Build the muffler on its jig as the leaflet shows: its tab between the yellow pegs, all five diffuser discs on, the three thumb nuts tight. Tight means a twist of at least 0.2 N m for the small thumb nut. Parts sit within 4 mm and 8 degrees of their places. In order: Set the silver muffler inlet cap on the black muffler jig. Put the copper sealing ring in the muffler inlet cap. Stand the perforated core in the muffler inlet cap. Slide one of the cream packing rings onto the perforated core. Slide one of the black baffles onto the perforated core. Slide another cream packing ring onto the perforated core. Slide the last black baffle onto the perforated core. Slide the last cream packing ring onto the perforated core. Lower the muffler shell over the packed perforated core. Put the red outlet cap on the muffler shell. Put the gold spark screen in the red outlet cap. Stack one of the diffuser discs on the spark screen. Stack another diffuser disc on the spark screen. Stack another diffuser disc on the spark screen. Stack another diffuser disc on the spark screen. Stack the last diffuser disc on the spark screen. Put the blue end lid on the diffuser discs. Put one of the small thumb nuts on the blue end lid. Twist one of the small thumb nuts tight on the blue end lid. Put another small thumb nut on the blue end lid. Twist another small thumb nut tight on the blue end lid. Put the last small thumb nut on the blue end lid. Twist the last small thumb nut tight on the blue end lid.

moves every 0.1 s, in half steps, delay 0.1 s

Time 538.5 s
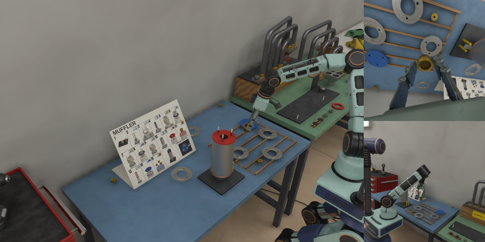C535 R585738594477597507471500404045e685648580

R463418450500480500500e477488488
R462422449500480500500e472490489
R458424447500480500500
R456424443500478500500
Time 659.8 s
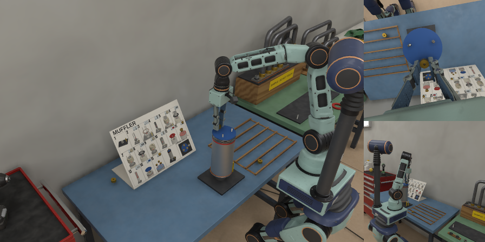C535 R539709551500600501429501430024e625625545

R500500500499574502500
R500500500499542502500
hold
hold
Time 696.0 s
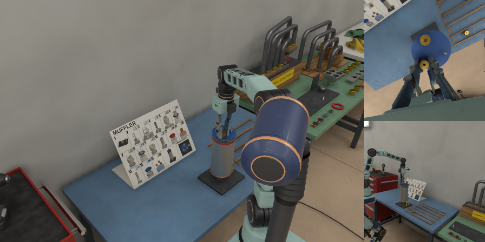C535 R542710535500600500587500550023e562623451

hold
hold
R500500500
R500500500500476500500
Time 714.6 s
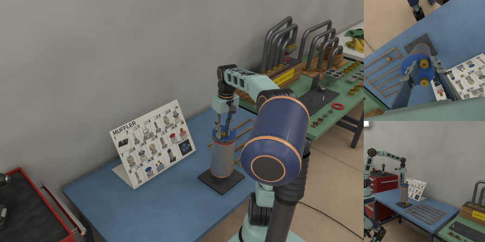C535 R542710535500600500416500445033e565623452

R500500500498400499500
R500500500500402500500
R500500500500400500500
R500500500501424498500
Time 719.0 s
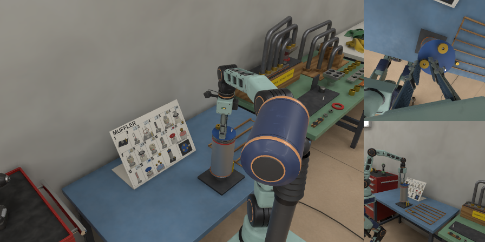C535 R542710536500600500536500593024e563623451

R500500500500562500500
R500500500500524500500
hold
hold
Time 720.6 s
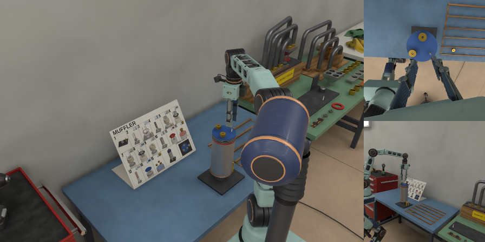C535 R552696541504600498545500589042e563624454

R539518521499462494500
R539520521499462494500
R535522520499462494500
R533524519500462493500
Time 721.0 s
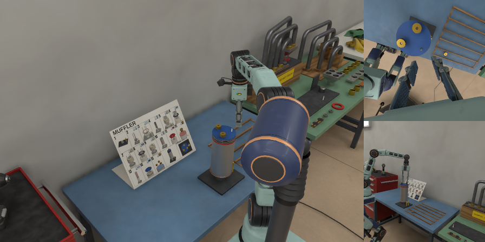C535 R560700545508600498517500598042e565625459

R531524515502462494500
R531524515502462494500
R530524517502462494500
R528526516502464494500
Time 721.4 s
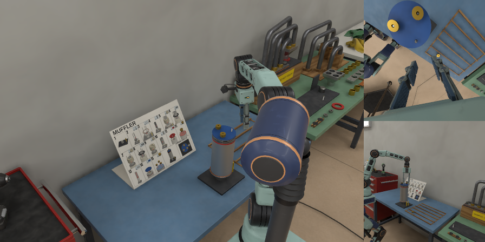C535 R567705549512599502488500599042e567626460

R526526515502464494500
R526526515502462494500
R526526515502462494500
R525526514503462495500
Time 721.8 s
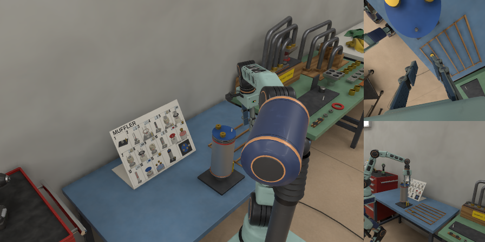C535 R573711552515599506460500592042e568626461

R525526514503462495500
R525526514503462495500
R525528514503462495500
R525528514505464496500
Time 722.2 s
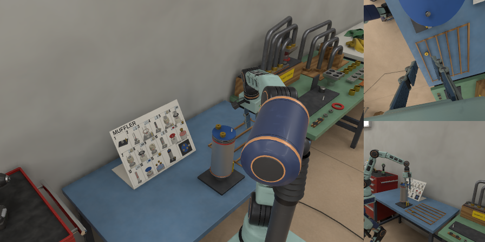C535 R579717555516598513435500576042e569626461

R523528512505464496500
R521528511505462496500
R521528511505462496500
R523528512505462496500
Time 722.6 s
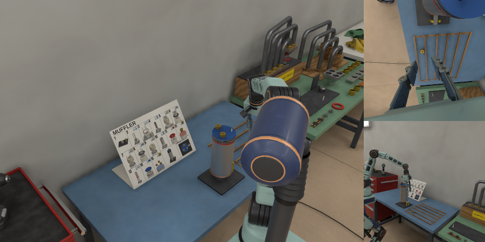C535 R584724558514597521416500555042e571626461

R521530511504462498500
R520532513506462499500
R521532511506462499500e527504506
R521532511506462499500e532506506
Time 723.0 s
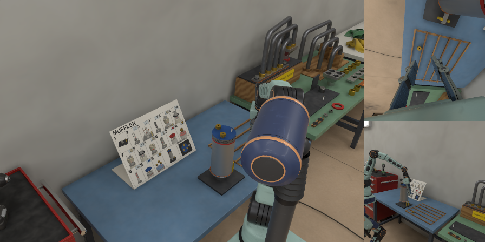C535 R589731561508596527404500529042e574627462

R521532511506462499500
R518534512506462499500
R520536510506464499500
R521536511504462500500
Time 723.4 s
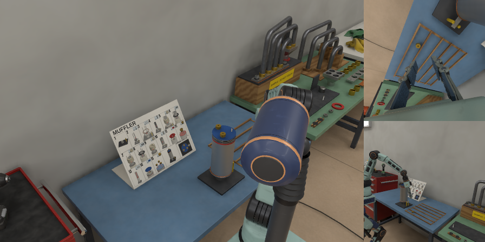C535 R593738563500595532400500500042e581629464

R520536510506462502500
R520538510506462502500
R520540510506462502500
R518542512506462502500
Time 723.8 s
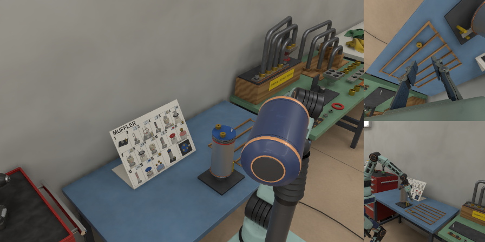C535 R597746566490593535404500471042e592633467

R518546509506462502500
R518548509503462502500
R516546508503464502500e570550514
R511546505505468503500
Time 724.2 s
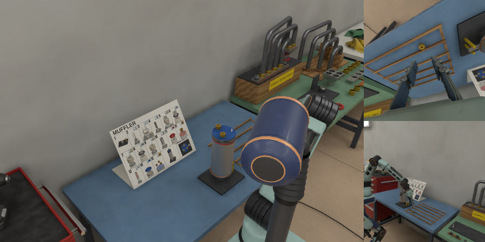C535 R601756568478592533416500445042e606641472

R508536503505476503500
R503524502502484501500
R501512503
hold
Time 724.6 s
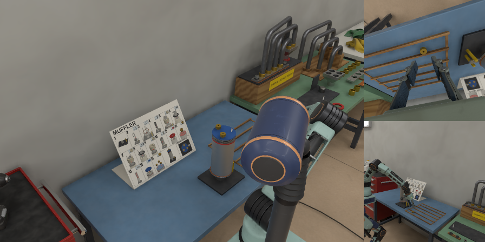C535 R603763568471591531427500432042e617650474

hold
hold
R493528503
R487556506
R488566507
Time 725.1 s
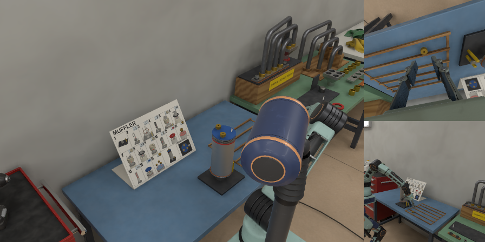C535 R602766569472591531426500432042e617652475

R495560504
R499546502
R500530500
R500514500
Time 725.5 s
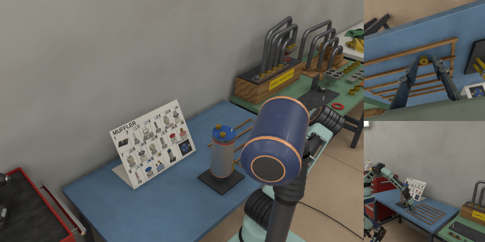C535 R600779570471591531426500432042e619659481

hold
R500500500
hold
hold
R500500500500498500471
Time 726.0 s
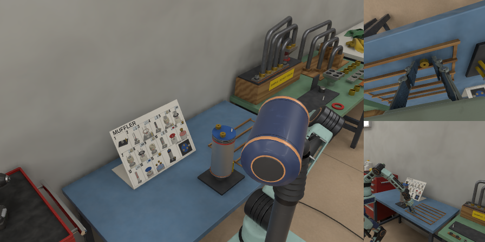C535 R600781570472591531426500432042e620660481

hold
hold
hold
hold
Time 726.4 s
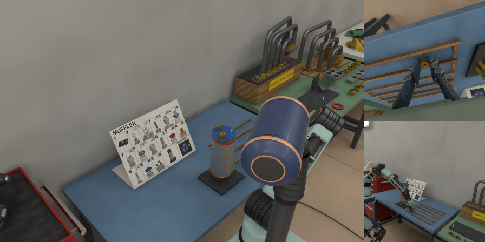C535 R600781570471591531427500432024e620660481

hold
R498494499
R497466498
R493434496
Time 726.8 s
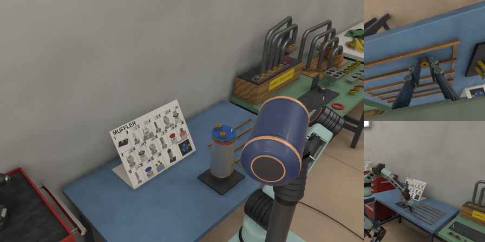C535 R600779570471591531427500432023e620660481

R487410491500494500500
R477400488500486500500
R470400483499480502500
R466400483499478502500
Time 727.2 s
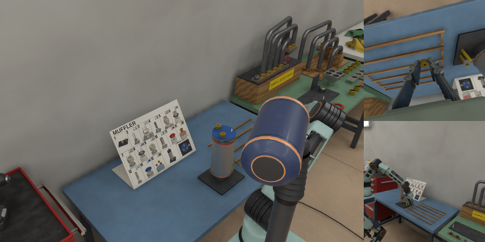C535 R596759568470591529432501427023e615649474

R464402482499476502500
R461400479500474500500
R458404477499474502500
R454404475499474502500
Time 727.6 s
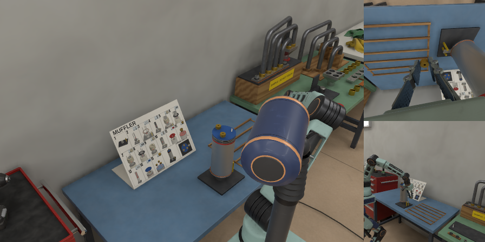C535 R588737563465591523446501416023e609641467

R451406476499474502500e477478476
R451408473497474501500e480480480
R447408471499474502500e476480482
R443412470499476502500
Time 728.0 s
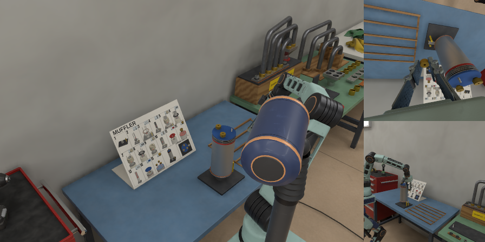C535 R578717557461591516463500407023e603635461

R441416469499476502500
R436420466499476502500
R433434464499480502500
R433450467499484502500
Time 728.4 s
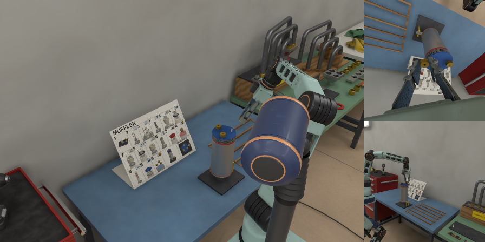C535 R564698550459591509480501402023e596630457

R450476475500488500500
R470500483499492502500
R485510493
R497512501
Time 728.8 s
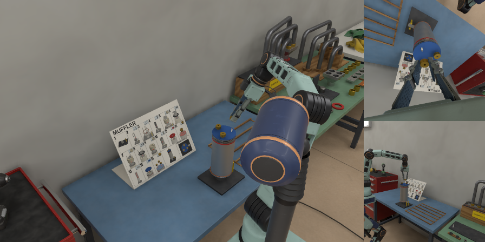C535 R555694545458591505488500401023e590627454

R500508500
hold
hold
hold
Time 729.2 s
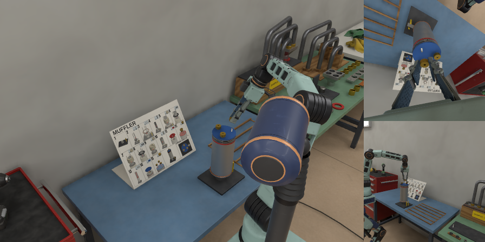C535 R554696545458590505488500401023e590628454

hold
R504522500
R508542503
R505540503
R502528501501500498500e509504504
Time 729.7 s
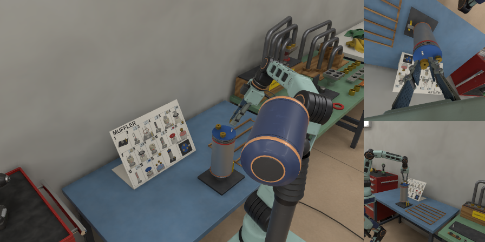C535 R555701545458590505488500401023e591628455

R500522500
R502518501
R500518500
R500516500
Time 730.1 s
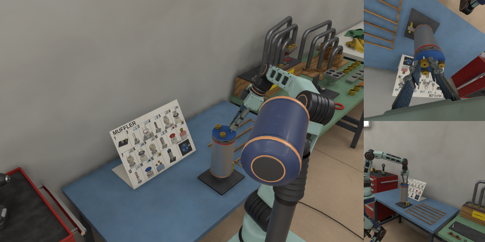C535 R555706546458591505488500401023e593629455

R500510500
hold
hold
R503504499500500500514
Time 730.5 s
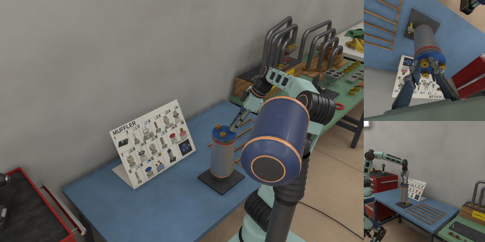C535 R555708546458591505488500401023e594629456

hold
hold
hold
R497500501499500494500
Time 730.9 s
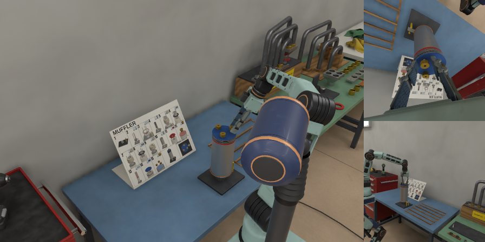C535 R556708545458591505488500401038e594629456

R497500501498500484500
R494500501498500477500
R494502501497500475500
R496502502497500472500
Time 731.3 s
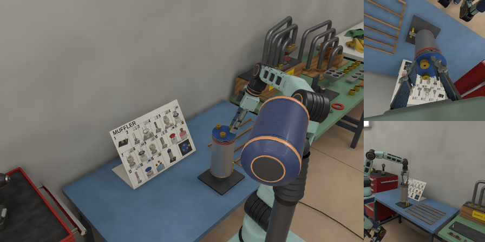C535 R555708546469595504488500401038e590628457

R494502501497500472500
R494500501498500473500
R497500501497500475500
R497500501497502479500
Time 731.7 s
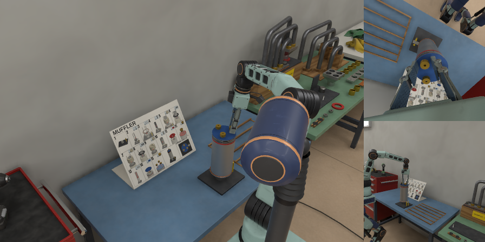C535 R554709546490599501488500401038e584628460

R497502501498502484500
R497500501499500490500
hold
R500500500
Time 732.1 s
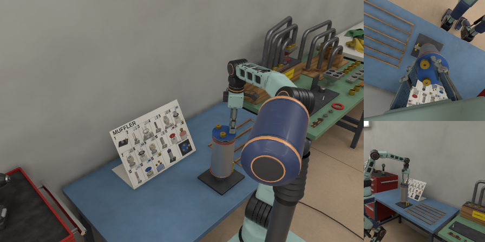C535 R553709546500600500487500401038e581628463

hold
hold
R500500500500500500495
hold
hold
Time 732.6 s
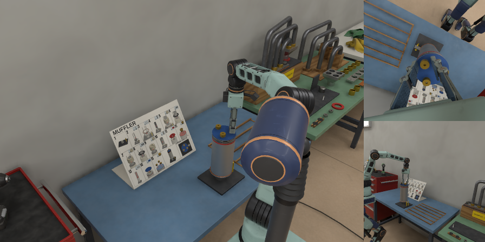C535 R553709546500600500487500401034e581628463

hold
R500500500500492500500
R500500500500460500500
R500500500500428500500
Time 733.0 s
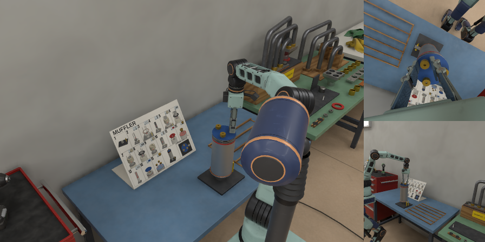C535 R553709546500600500490500401033e581628463

R500502500500412500500e528510508
R500502500498408499500
R500500500498408499500
R498500499500408500500
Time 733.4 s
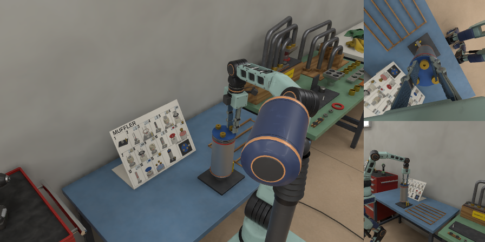C535 R553709546500600500549500413033e586630465

R500500500500410500500
R502500501500408500500e537520517
R500500500500410500500
R500500500498410499500
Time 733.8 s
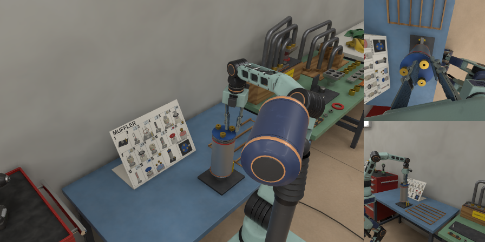C535 R553709546500600500594500465033e593633467

R500500500498408499500
R499502502500416500500
R501500498500448500500
R500500500500482500500
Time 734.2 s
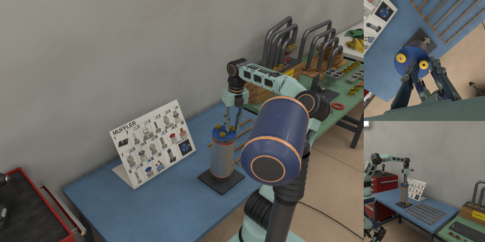C535 R553709546500600500595500532033e600638471

hold
hold
R500500500500502500480
hold
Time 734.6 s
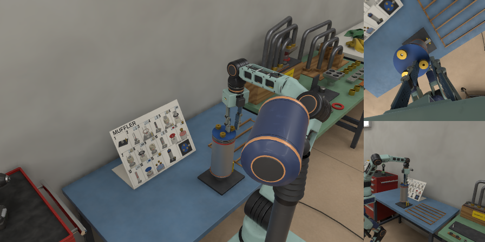C535 R553709546500600500592500539033e601639472

R500500500500500500500
hold
hold
hold
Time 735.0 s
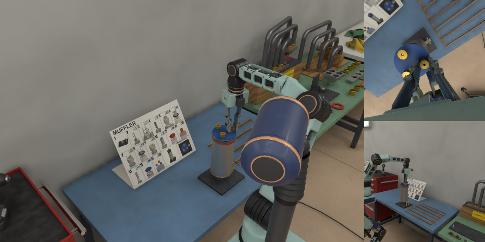C535 R553709546500600500592500539023e601639472

R503500499500508500500
R503500499500546500500
R502500501500586500500
R500500500500604500500e464476482
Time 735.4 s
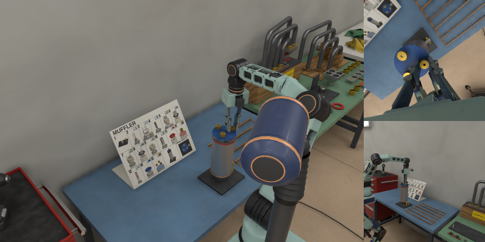C535 R553709546500600500597500525023e599638471

R500500500500608500500
R502502501500608500500
R500502500500608500500
R500502500501608498500
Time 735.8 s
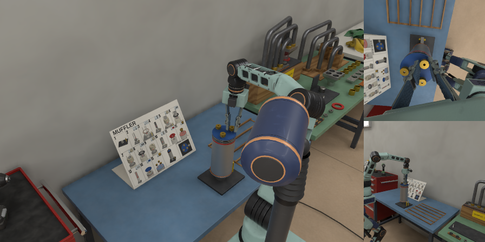C535 R553709546500600500585500448023e591632467

R500502500501606498500e470486488
R500502500500606500500
R500502500502608501500
R500502500502606501500
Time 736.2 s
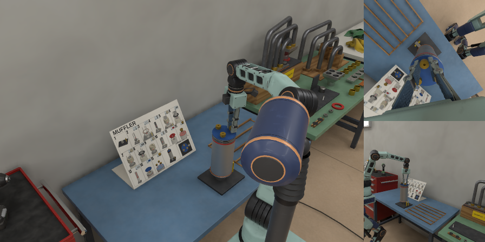C535 R553709546500600500519500402023e583629464

R500502500502608501500
R500502500500606500500
R500502500500608500500e488498497
R500502500500606500500
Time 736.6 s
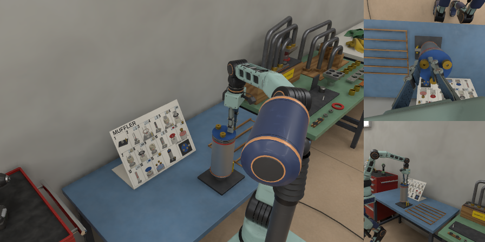C535 R553709546500600500442500418023e578627462

R500500500500606500500
R500500500502608501500
R500500500502608501500
R500500500500608500500
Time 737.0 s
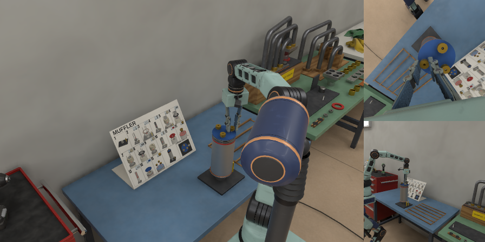C535 R553709546500600500401500486023e575627461

R500500500500606500500
R500500500502608501500e494498498
R502500501502608501500
R502500501502606501500
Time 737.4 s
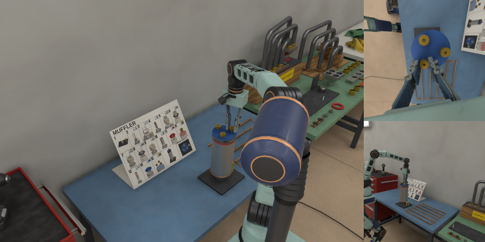C535 R553709546500600500423500564023e572626461

R500500500502608501500
R500500500502606501500
R500500500502608501500
R502500501502608501500
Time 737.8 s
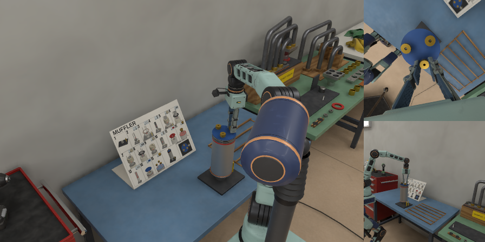C535 R553709546500600500492500600023e570626460

R502500501502606501500
R500500500502608501500e499498497
R500500500500600500500
R500500500500564500500
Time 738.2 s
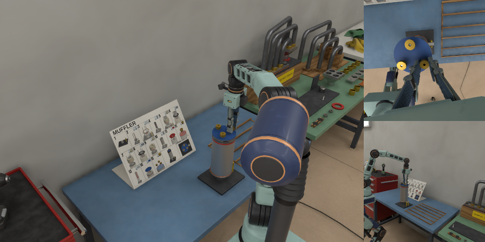C535 R553709546500600500567500574023e568626460

hold
hold
hold
R500500500501500498510
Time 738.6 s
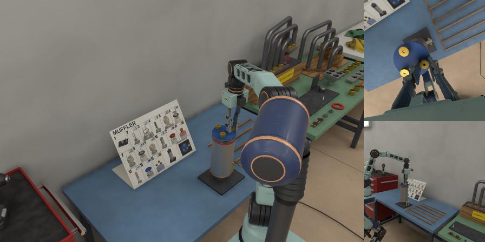C535 R553709546500600500585500552023e568626460

hold
R500500500500500500500
hold
R500500500500476500500
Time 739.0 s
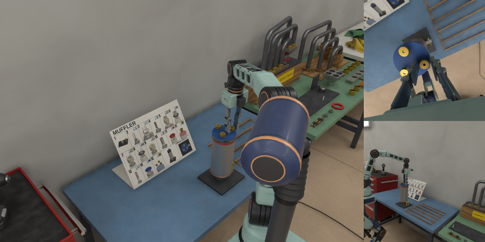C535 R553709546500600500585500552033e568626460

R500500500500432500500
R500500500500402500500
R501500498500394500500
R501500498498392499500
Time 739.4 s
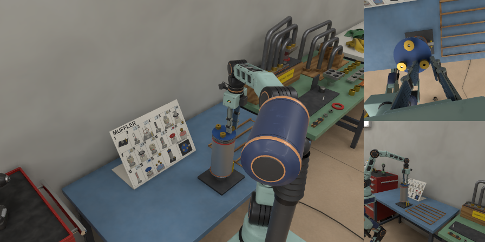C535 R553709546500600500555500584033e568626460

R500500500498392499500
R501500503500392500500e515502503
R500500500500390500500
R501500498500392500500
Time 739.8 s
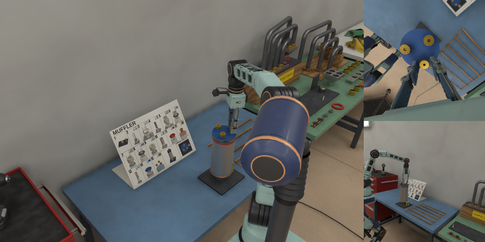C535 R553709546500600500476500597033e570626461

R498500499499392497500
R500500500499392497500
R500500500498392499500e516504505
R500500500500392500500
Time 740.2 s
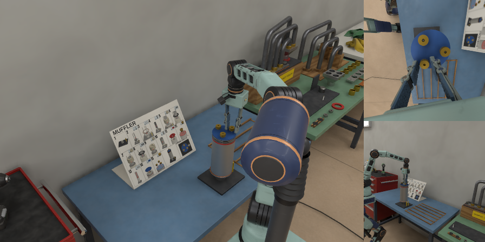C535 R553709546501600500413501549033e572626461

R502500501500394500500
R497500501498392499500
R499500502498390499500e519504507
R502500501498392499500
